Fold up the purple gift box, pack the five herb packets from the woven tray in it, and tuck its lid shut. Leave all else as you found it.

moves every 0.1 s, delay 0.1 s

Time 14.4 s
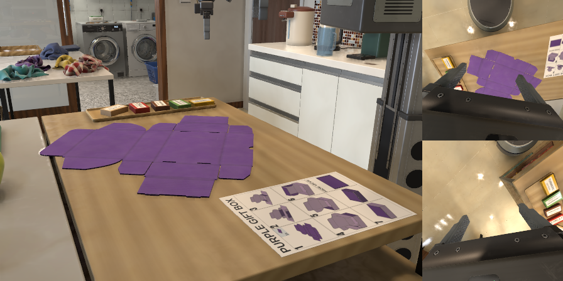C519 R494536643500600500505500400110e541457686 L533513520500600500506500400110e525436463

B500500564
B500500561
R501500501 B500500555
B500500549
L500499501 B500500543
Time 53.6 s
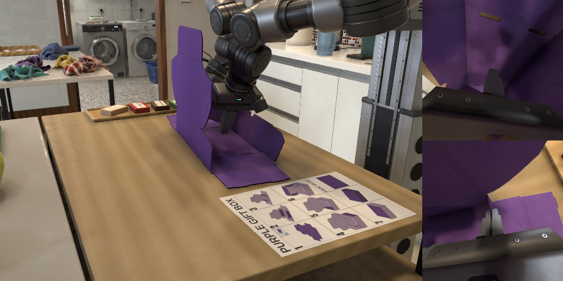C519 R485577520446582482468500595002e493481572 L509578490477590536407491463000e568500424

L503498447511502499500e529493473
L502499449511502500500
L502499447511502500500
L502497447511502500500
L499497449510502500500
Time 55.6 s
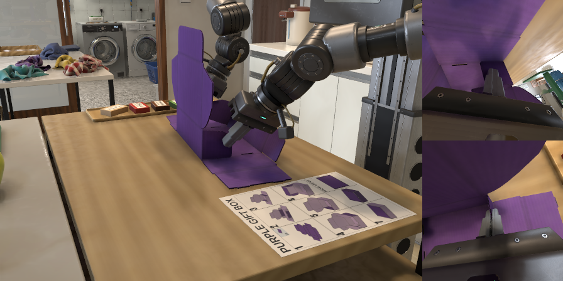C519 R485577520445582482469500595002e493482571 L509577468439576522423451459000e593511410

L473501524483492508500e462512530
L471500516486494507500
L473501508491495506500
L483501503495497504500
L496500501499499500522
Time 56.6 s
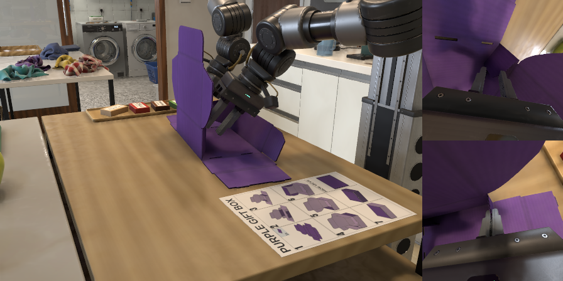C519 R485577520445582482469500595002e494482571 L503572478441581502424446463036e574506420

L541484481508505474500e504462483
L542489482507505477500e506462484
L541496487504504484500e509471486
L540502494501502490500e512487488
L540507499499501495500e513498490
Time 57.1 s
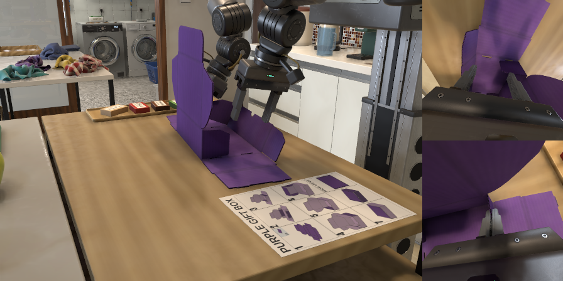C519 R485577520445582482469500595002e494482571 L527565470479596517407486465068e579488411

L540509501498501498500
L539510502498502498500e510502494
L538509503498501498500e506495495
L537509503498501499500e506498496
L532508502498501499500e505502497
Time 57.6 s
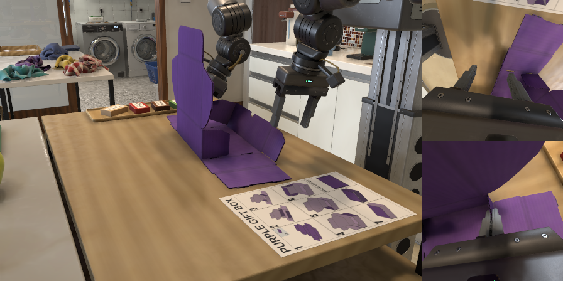C519 R485577520445582482469500595002e494482571 L547569471483598514406488467068e583487408

L519506501
hold
hold
hold
hold
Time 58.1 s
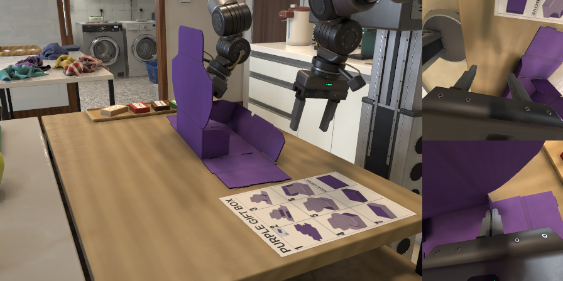C519 R485577520445582482469500595002e494482571 L556571471483598512406488468068e585488407

hold
L497501498
hold
hold
L498504500
L498515499
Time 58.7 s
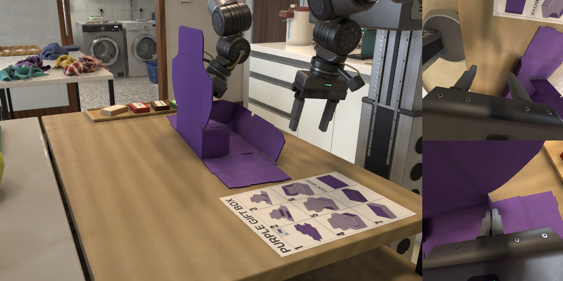C519 R485577520445582482469500595002e494482571 L556571471483598512406488468068e585488407

L496526499500500501500
L491528496
L486524494500499502500
L479511492499499502500
L474498491499500502505
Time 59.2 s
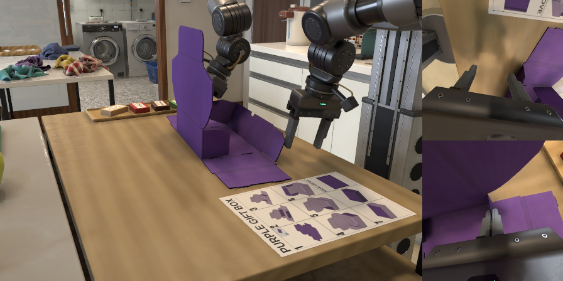C519 R485577520445582482469500595002e494482571 L552582470482598512406486468068e587497407

L468494494499500504500
L466496500498500505500
L468496510498500506497
L471494520497500508460e476499516
L477494527496500510460e473501521
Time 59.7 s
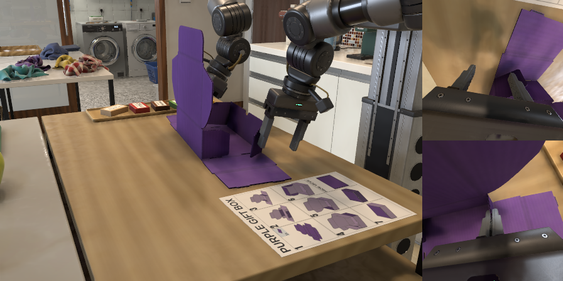C519 R485577520445582482469500595002e494482571 L537581469475596509408479468073e581496411

L485496531496500509460e473505523
L494500530498500508462e479508522
L500502526500501506500
L501502515
L500502505500500501500
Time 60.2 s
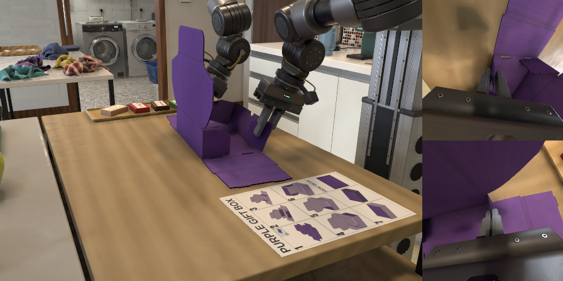C519 R485577520445582482469500595002e494482571 L531579484460592504412463470011e569499422

hold
L499501499500500500496
hold
hold
hold
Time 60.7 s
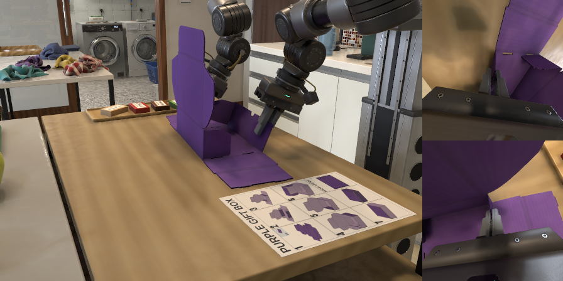C519 R486577520445582482468500595002e493482571 L531579486458591504413462469008e568499423

L500501500500501499509
hold
hold
L499501499
L499493497502500496516
L501478494506500488500
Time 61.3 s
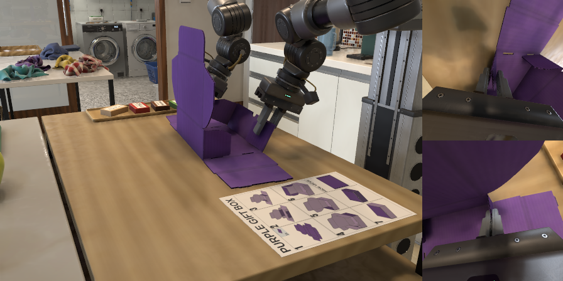C519 R486577520445582482469500595002e493482571 L531579486460591505412463470024e568498423

L504471488509501483540
L507472481511501482540
L509482471512501487540
L509492460513501494540
L508499453513501499532
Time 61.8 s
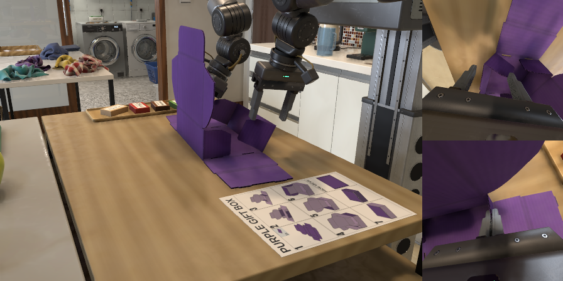C519 R486577520445582482469500595002e494482571 L535566476483596522406491467084e582488408

L506501449512501500500
L505501450511501500500
L506501451511500501500e542495482
L506503453511500501500
L505505452510500500500
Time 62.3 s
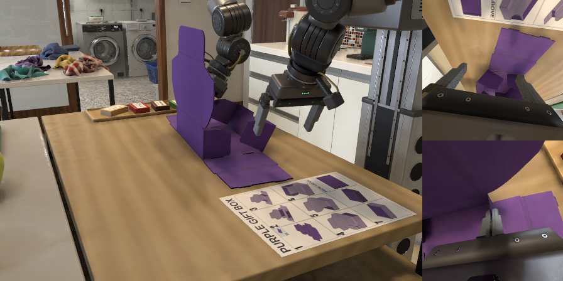C519 R486577520445582482469500595002e493482571 L539566452483590541405497468108e603487398

L505514456508500500500
L507526463
L506526475501500500500
L503514488
hold
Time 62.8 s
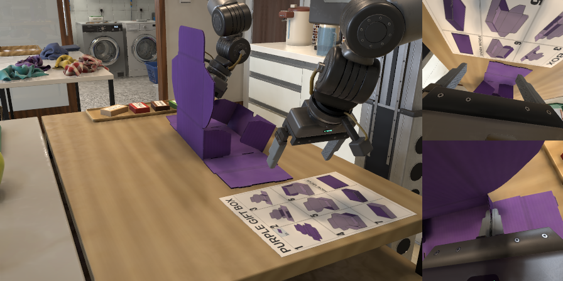C519 R486577520445582482469500595002e493482571 L543574431483584552405501468108e611490396

hold
hold
R499506500500499497500
R499502500498499496500 L499502500
R498499500497499495500 L500507501
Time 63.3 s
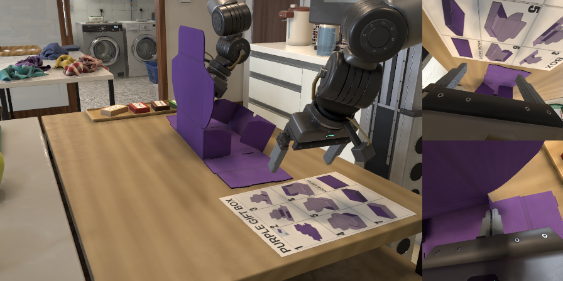C519 R485577520446582481468500595002e493482572 L543575430483584551405500468108e612490396

R498496500497499495500 L501512503500499500500
R499493500497499496500 L502514504
R500492500497499497500 L502514503
R500496499498499498500 L502514503
L501513505500499500500
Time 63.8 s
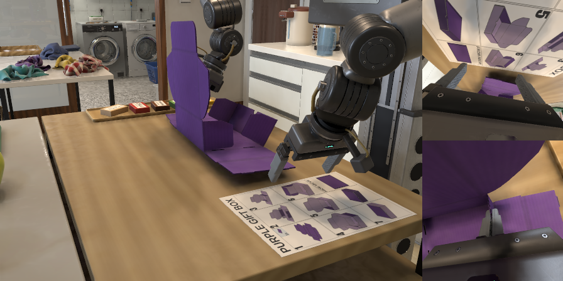C519 R485574520453585477467507594002e491479579 L544581431483584551406501467108e612494396

R500500500 L496509514
L491503522
L493494519
R500501500 L497487511
R500504499501500501500 L498480508
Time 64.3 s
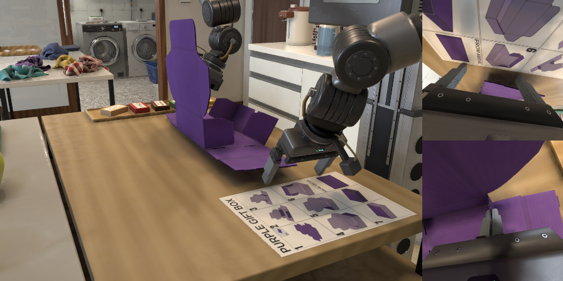C519 R485574520454585477466508594002e490478580 L542584439482584551406501466108e609497398

R501507498503500502500 L496476511e500486497
R501510498505500502500 L494473519499499502500
R501510498505500502500 L491472527496498504500
R502507499 L488477534492495507500
R501507500 L484484537490492509500
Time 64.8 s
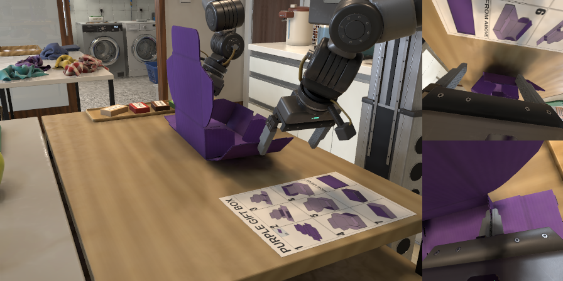C519 R485577519450585483467500594002e493480573 L538569449477586546407495463108e609491396

L483491537490491510500
L485496533491491510500
L491502523495495506500
hold
L499501499
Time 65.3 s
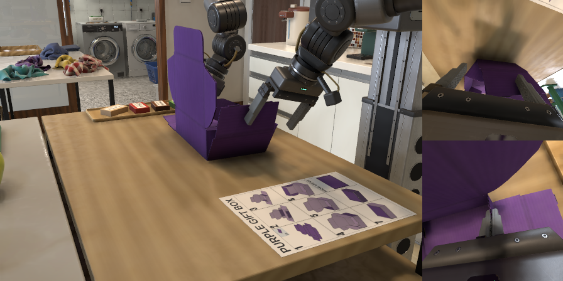C519 R485577520449584482467500594002e493480573 L532565464458586528416474452108e602494399

hold
hold
hold
L499502511497496502500
L499505523495492505500
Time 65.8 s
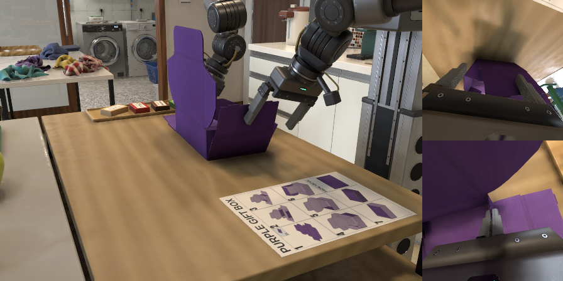C519 R485577520449584482467500594002e493481573 L532566464458586529416475452108e602494399

L499506530495491506500
L497505529495491506500
L490503518495492505500
L483502505496495502500e474497515
L480501497497496500500
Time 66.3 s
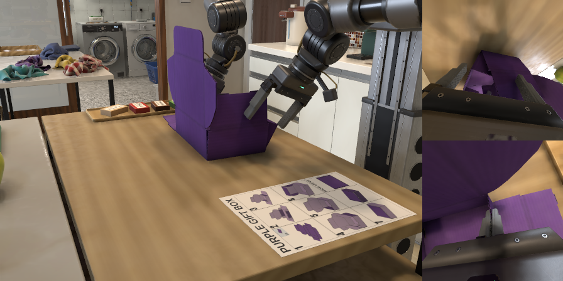C519 R485577520449584482467500594002e493480573 L530568477446583512428461442108e585499409

L480501496496498500500
L486502503492503498500
L490502510488509495489
L493504514487513490500
L494508514487515487486e460477533
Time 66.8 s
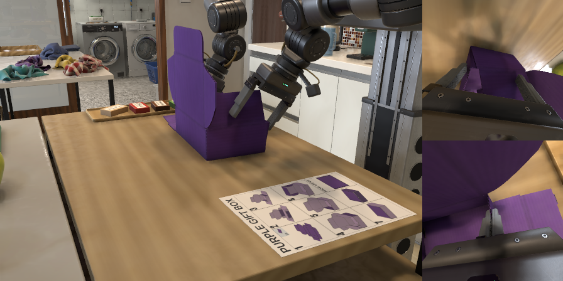C519 R485577519449584483468500595002e493481573 L523568478449586504425457450103e574495416

L496508513488518486500e465471530
L498508510490520486500e474475526
L500508507492521487500
L502508504492523487513
L505506499490524487500e484481520
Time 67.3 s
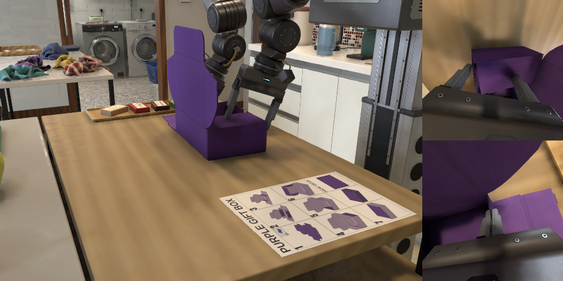C519 R485577520449584482467500594002e493480573 L522572484471596498405471487090e558484431

L508503496488526487495e482475525
L508501494487527488500e484481526
L506502492486527490500e484480528
L498503490487528495500e488484523
L489503489489529501481e493491514
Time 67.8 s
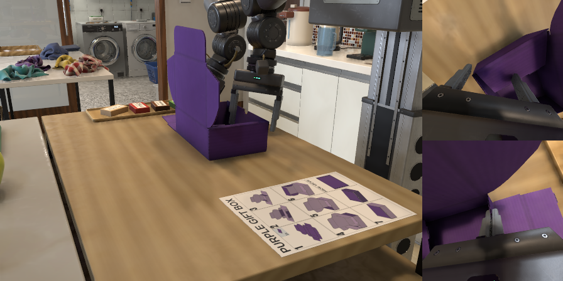C519 R485577519449584482467500594002e493481573 L525573482488598485408495538085e549473443

L483505490492530503500
L481506490494531503500
L480507491496532503500
L482508492498530503472
L489512491500520502500
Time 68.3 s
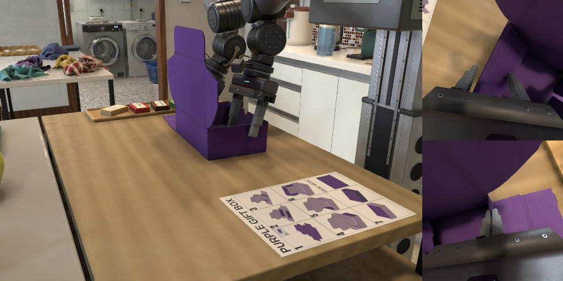C519 R485577519449584482467500594002e493481573 L518575477474595482444501583066e549471444

L498516488500509501464
L500516490500503500500
L501513493500501500490
L501513493499500499490
L501513493499499499490
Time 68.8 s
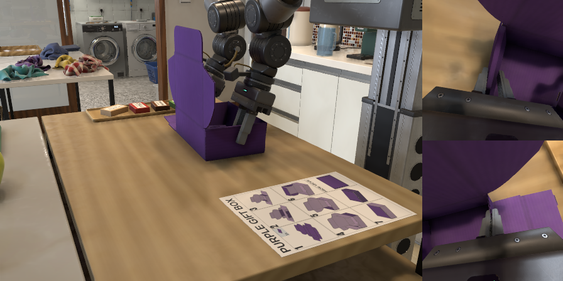C519 R485577519449584482467500594002e493481573 L516579473467594488462499593021e554474436

L500513494498499498490
L500513494498499498490
L500513495498499498491
L500513495498499498491
hold
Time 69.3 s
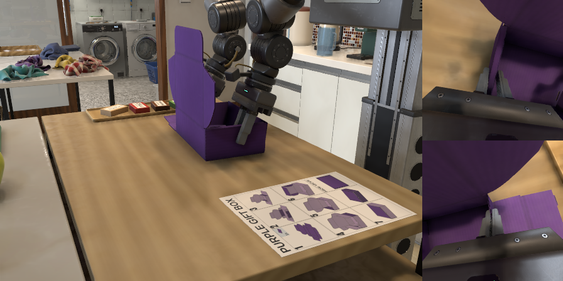C519 R485577519449584482467500594002e493481573 L516579473467594489462498592017e554474435

hold
hold
hold
L499512496498499498515
L499511497
hold
